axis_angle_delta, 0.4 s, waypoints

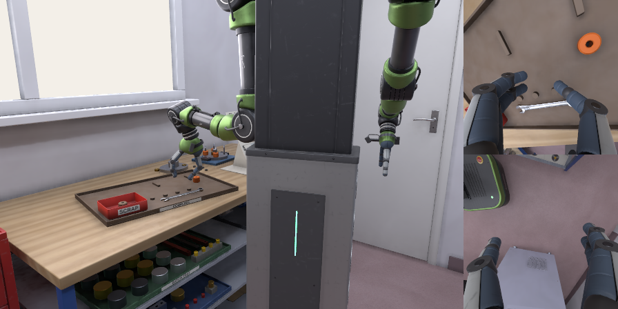R 600 -221 45, 0 0 -100, 100 0 0, 126, tips 0 -75 146, 12 74 147, -12 74 147. L 199 501 59, -14 27 -95, 48 -82 -31, 42, tips 0 30 145, 12 -29 146, -12 -29 147. Base. Camera -929 -129 436, 91 35 -23, 35 -94 -1

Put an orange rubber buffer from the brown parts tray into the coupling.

right position: 0.0 0.0 0.0
left position: 7.3 -1.2 1.1; rotation: -0.38 -0.33 0.86 30.1; thumb: 0.0 0.0 0.0; index: 0.0 0.0 0.0; middle: 0.0 0.0 0.0
base: 0.0 0.0 0.0
